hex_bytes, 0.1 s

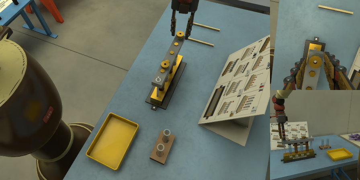R 146 632 655, 0 100 0, 98 0 -21, 42. Camera 1668, -6 86 52, 100 7 0

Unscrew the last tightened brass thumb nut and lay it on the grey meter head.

7FB7FD8018027FAA9FD2B
